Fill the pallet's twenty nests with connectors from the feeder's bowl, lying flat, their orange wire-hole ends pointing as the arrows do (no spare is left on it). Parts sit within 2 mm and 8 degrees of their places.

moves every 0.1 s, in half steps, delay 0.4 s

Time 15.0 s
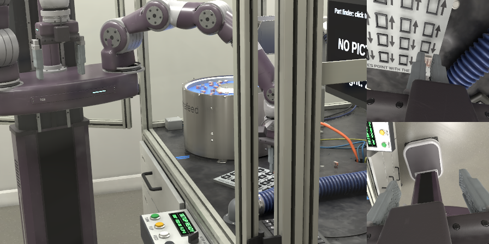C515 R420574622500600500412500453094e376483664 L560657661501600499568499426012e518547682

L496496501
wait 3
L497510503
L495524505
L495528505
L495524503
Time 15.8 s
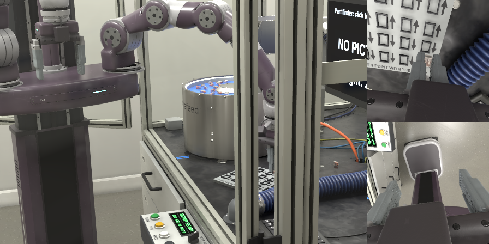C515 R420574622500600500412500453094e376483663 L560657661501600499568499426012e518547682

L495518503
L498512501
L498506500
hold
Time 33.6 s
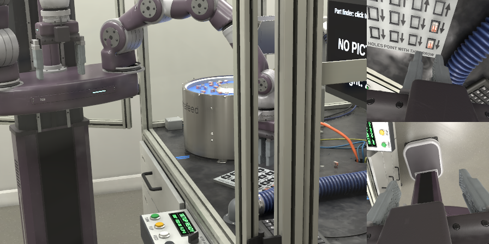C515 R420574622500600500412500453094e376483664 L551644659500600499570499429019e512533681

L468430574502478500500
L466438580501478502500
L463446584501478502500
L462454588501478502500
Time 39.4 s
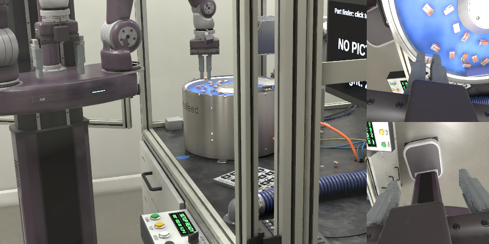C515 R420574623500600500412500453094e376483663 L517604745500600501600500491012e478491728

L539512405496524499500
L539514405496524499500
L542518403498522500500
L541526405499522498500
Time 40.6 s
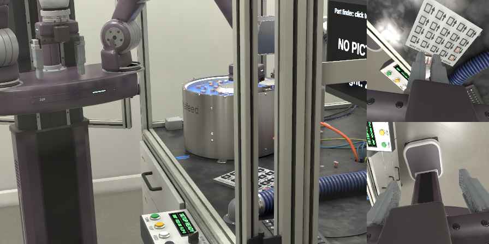C515 R420574622500600500412500453094e376483663 L544620686499600501583501445012e502509699

L519592465499518498500
L512596476499514498500
L506594483497508497500
L500582490499504498500
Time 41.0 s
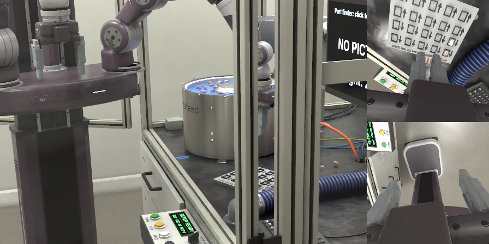C515 R420574622500600500412500453094e376483663 L551640673499600501572502430012e512525690

L499566494499502498500
L499548498
L498532500
L498514500
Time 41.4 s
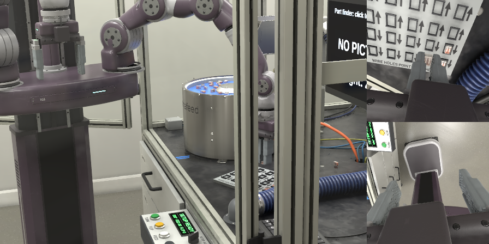C515 R420574622500600500412500453094e376483664 L553658670499600501568501427012e517542686

hold
hold
L498498501
hold
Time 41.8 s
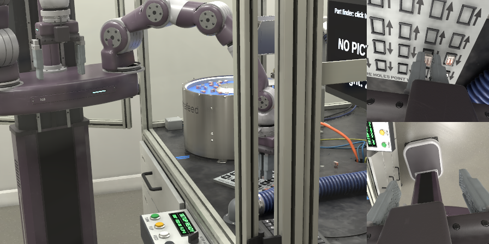C515 R420574622500600500412500453094e376483664 L553664669499600500568501427012e518549685

hold
L497498503
hold
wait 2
L496500499
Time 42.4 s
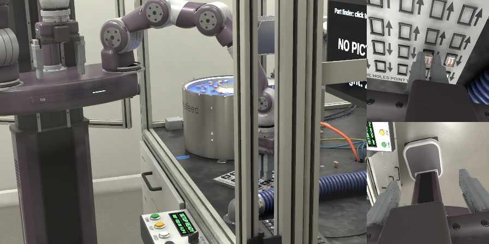C515 R420574622500600500412500453094e376483663 L553665670500600500568500426012e518549685

L497504497
L497506497
L497504497
L496504499
hold
L498502501
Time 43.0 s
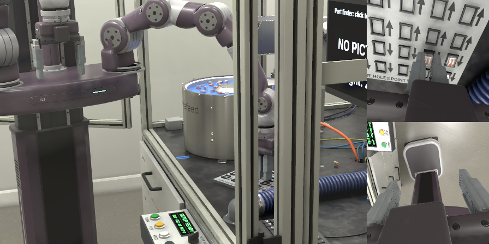C515 R420574622500600500412500453094e376483663 L553666669500600500568500427012e518550685

hold
hold
hold
hold
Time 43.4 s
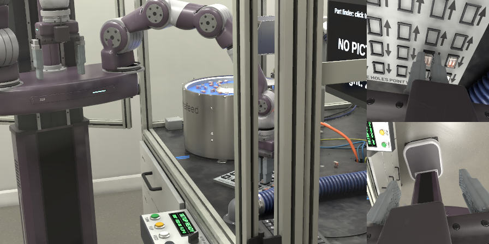C515 R420574622500600500412500453094e376483663 L553666669500600500568500427012e519550685

hold
hold
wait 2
L498496501500502500507
hold
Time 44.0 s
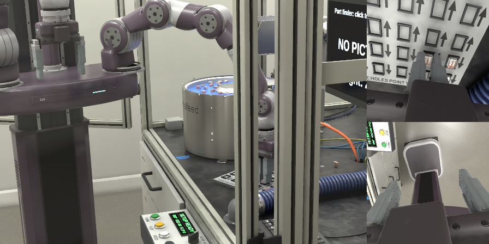C515 R421574622500600500412500453094e376483663 L553667669500600500568500427012e519551685

L498498500500500500500
hold
hold
hold
L498486501
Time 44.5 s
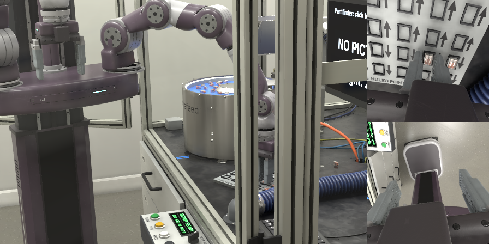C515 R420574622500600500412500453094e376483663 L552667669500600500567500426019e519551685

L498472501
L498456501
L498444501
L499428506500504500500
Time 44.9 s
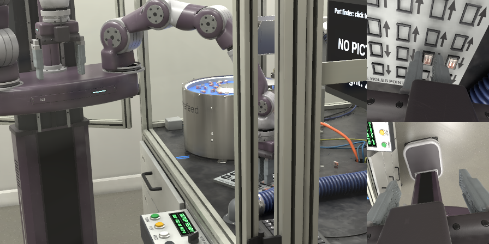C515 R420574622500600500412500453094e376483663 L552666669500600500567500426019e518550685

L495414511500510500500
L491404520500516500500
L487402528500524500500
L483408535501530502500
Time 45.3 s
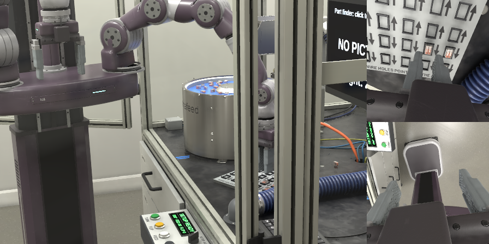C515 R420574622500600500412500453094e376483663 L552655670500600500566500425019e516540686

L480414542501534502500
L477420552501534502500
L475424560502536500500
L471432567502536500500
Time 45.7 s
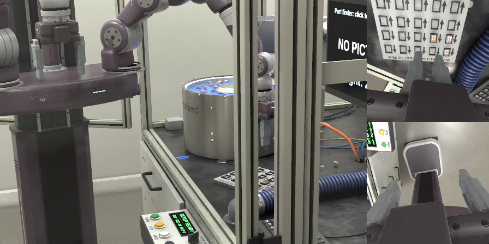C515 R420574622500600500412500453094e376483663 L550635675501600500553499415019e510522692

L466440572501536502500
L463448577501536502500
L464454580501534502500
L464462582502534500500
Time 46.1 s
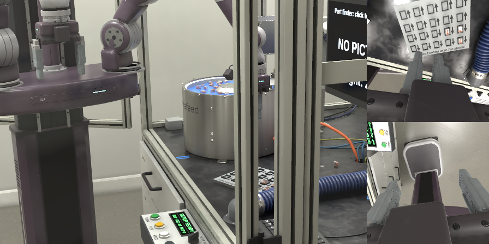C515 R420574622500600500412500453094e376483663 L546619687501600500529499404019e502508701

L461468583502536500500
L459474587501536502500
L458478591501536502500
L459484593502536500500
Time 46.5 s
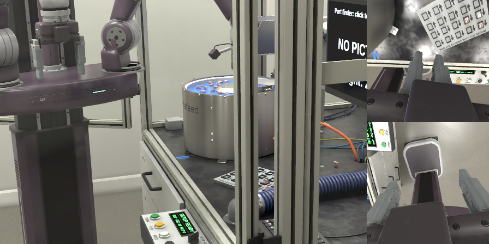C515 R420574622500600500412500453094e376483663 L538609704501600499503499400019e493499711

L459488593502534500500
L458490591502530500500
L458494589504524501500
L461510585504516501500
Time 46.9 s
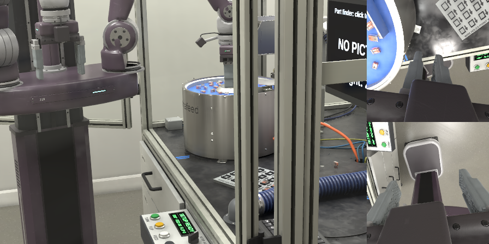C515 R420574622500600500412500453094e376483663 L530605723500600499477499403019e485494720

L467528576502510500500e511508540
L478544550e526516535
L488550524
L494544507
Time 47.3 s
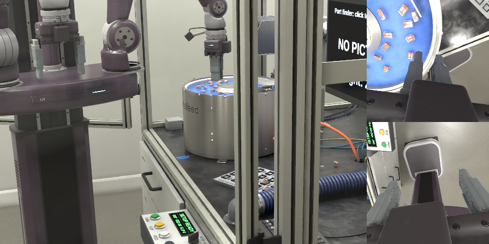C515 R420574623500600500412500453094e376483663 L522604742501600499460500409019e480493728

L496528499
L496514499502500500500
hold
hold
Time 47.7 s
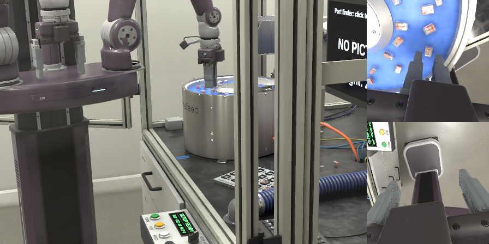C515 R420574623500600500412500453094e376482663 L519614749500600499458499409019e486497734

hold
hold
L499498498
hold
L499498498
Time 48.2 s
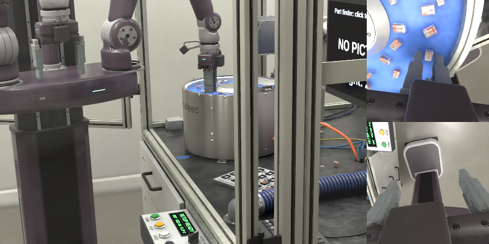C515 R420574623500600500412500453094e376482663 L519616749500600500458500409019e487498734

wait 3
L498500500
L499504498
L499508498
L499510498500502500500
L497508497
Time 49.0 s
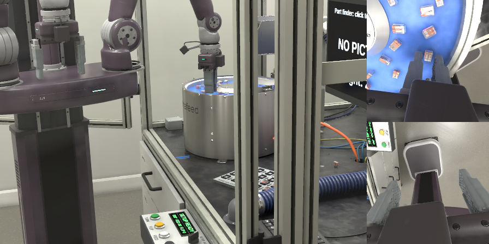C515 R420574623500600500412500453094e376482663 L519616748500600500458500409019e487498734

L496506499
L496504499
hold
hold
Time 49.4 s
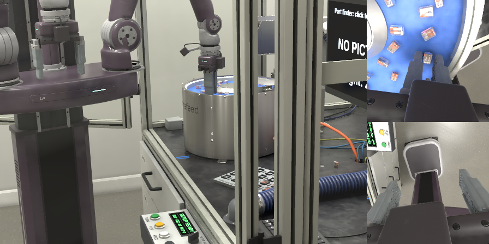C515 R420574623500600500412500453094e376482663 L519618748500600500457500410019e489500734

L498498500500500500490
hold
hold
hold
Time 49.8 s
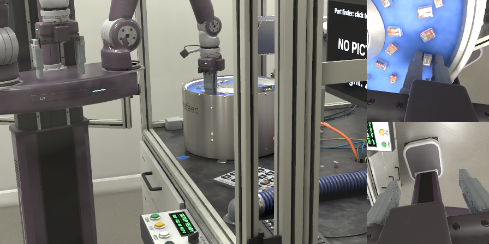C515 R420574623500600500412500453094e376482663 L519619748500600500457500410019e489500735

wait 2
L496488499
L496474499
L498458500
L503444495
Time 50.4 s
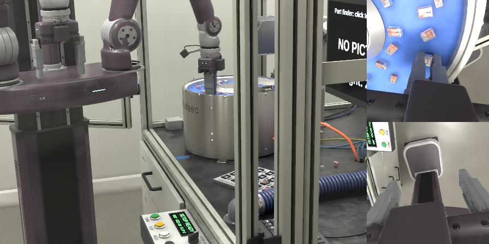C515 R420574623500600500412500453094e376482663 L519619748499600500457500410012e489500735

L516442475500498500500
L528446451500494500500
L538468429500488500500
L545492416498482500500
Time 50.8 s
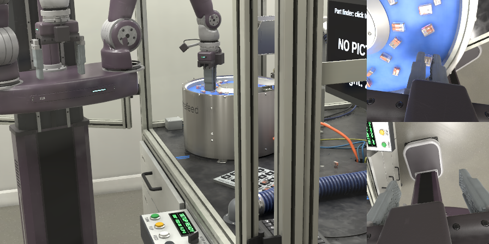C515 R420574623500600500412500453094e376482663 L519611748500600500457500410012e484495732

L549504409498474500500
L551508407498468500500
L553510408499464498500
L551512409497464497500
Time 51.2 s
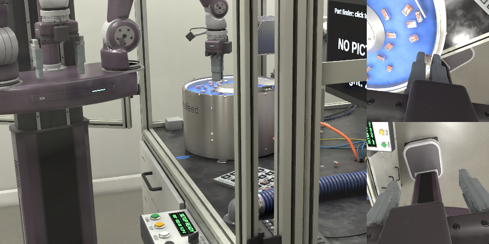C515 R420574623500600500412500453094e376482663 L528604732499600501467501405012e484493724

L548516411497464497500
L548522411498464500500
L550528413498464500500
L551532416499464498500
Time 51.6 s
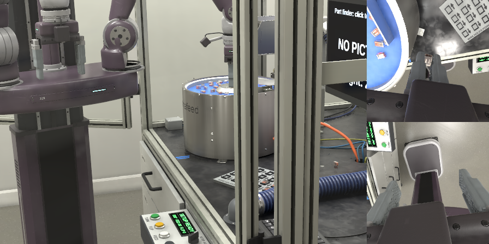C515 R420574622500600500412500453094e376482663 L539607712500600501493501400012e492497715

L546538419499464498500
L544546420499462498500
L541556425499462498500
L537564431499464498500
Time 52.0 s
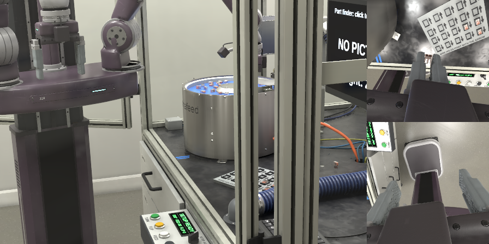C515 R420574622500600500412500453094e376482663 L549612696499600501516501401012e502505706

L533572438497464497500
L530578445497464497500
L525586457499468498500
L521592466499472498500
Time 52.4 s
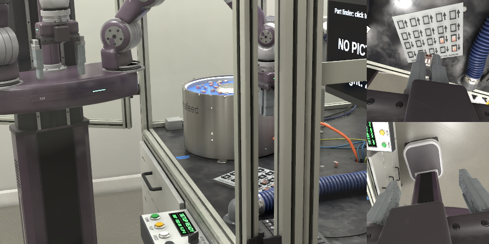C515 R420574622500600500412500453094e376482663 L558624680499600501543502410012e511519696

L515594473499480498500
L509592481499486498500
L502582490
L499566496
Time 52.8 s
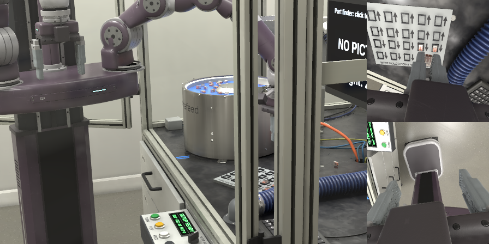C515 R420574622500600500412500453094e376482663 L564642670499600500563501422012e518537689

L496548499
L498532500
L498516500
hold
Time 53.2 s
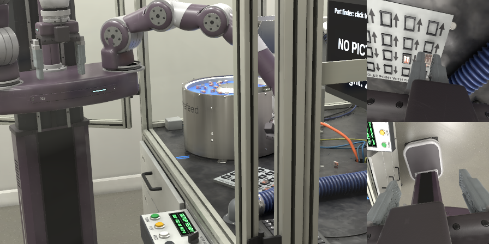C515 R420574622500600500412500453094e376482663 L566660668499600500568501426012e521553687

L498498501500500498500
hold
hold
hold
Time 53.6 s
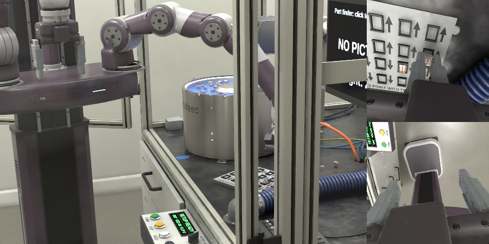C515 R420574622500600500412500453094e376482663 L566664667499600500568500426012e521557686

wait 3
L498496501
hold
hold
L498498501
L498500501
L498504500
L498506500
L498508500
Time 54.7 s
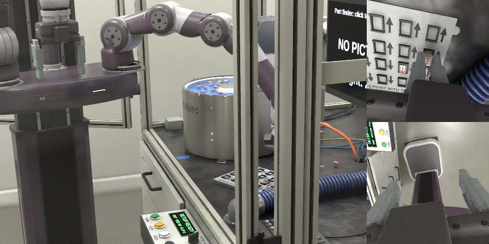C515 R420574622500600500412500453094e376482663 L566664668500600500568500426012e521556686

L498506501
L498504501
hold
hold
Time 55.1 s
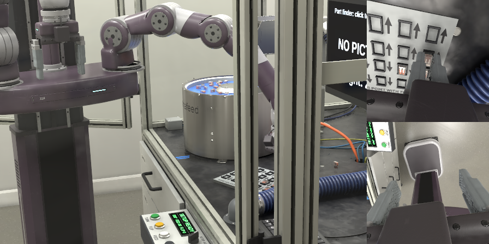C515 R420574622500600500412500453094e376482663 L566666668500600500568500426012e522558686

hold
L498498501500500500507
hold
hold
hold
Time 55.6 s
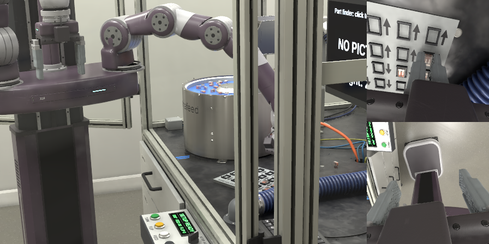C515 R420574622500600500412500453094e376482663 L566667668500600500568500426012e522559686

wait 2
L498486500
L498472500
L500456500
L500442502
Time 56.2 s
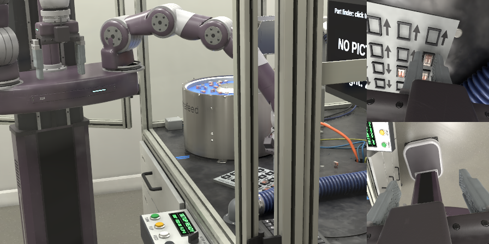C515 R420574622500600500412500453094e376482663 L566667668500600500568500426019e522559686

L497428503500504500500
L492418508500508500500
L488408516500512502500
L486402525500520502500
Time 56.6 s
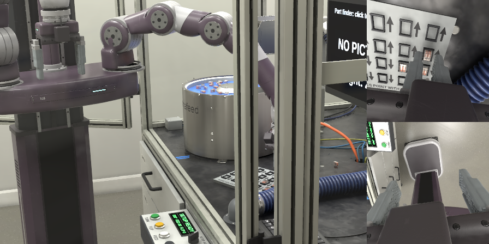C515 R420574622500600500412500453094e376482663 L566660668500600500568500426019e521551687

L481404537502526500500
L475410545502532500500
L468418554501534502500
L463424561501534502500
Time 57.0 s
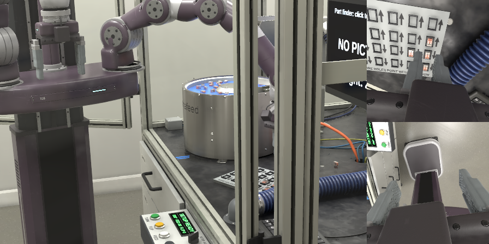C515 R420574622500600500412500453094e376482663 L564640671500600499560499420019e517534690

L459434568501536502500
L456444574501536502500
L455452576501536502500
L455458578501536502500
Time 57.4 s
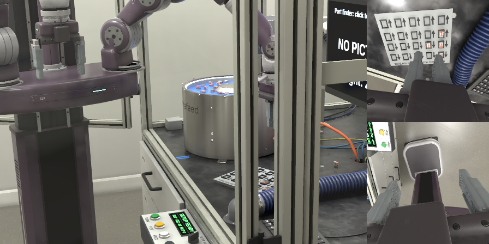C515 R420574622500600500412500453094e376482663 L560624680501600500542499409019e510517697

L454464581502536500500
L450470587502536500500
L447476590501534502500
L447480592501534502500
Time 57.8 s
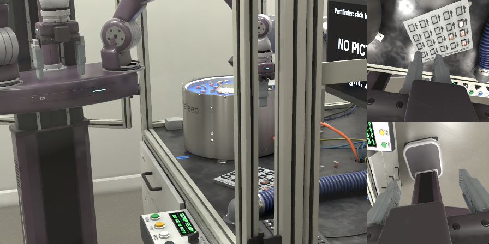C515 R420574622500600500412500453094e376482663 L550612698500600500513500401019e501505707

L447484590501536502500
L448488588502536500500
L452490587502536500500
L452492587502536500500
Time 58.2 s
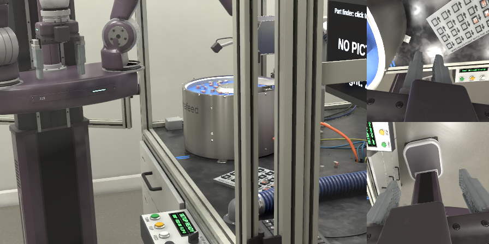C515 R420574622500600500412500453094e376482663 L541607714500600499490499400019e492498717

L450494589501534502500
L447494590503532503500
L445494590504526501500
L446496588502520500500
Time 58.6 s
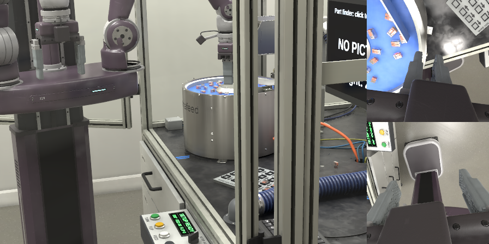C515 R420574623500600500412500453094e376482663 L530605733501600499464499407019e485494725

L452512581502514500500
L460530571
L474544547
L488548524504502501500
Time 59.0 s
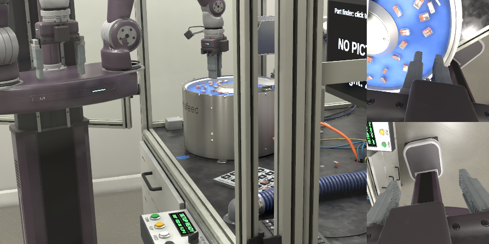C515 R420574623500600500412500453094e376482663 L520604752501600499445500416019e479493733

L494540509
L497528503502500500500
L498514501
hold
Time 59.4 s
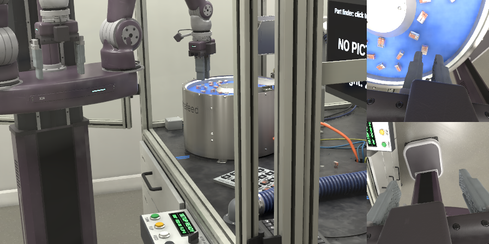C515 R420574623500600500412500453094e376482663 L513612765500600499441500419019e481497741

hold
hold
hold
L499498498
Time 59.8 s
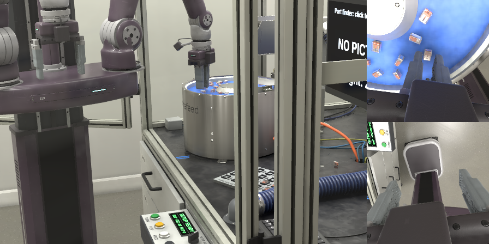C515 R420574623500600500412500453094e376482663 L512616766500600500441500419019e483500743

hold
L499500498
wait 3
L499500498
L500504498
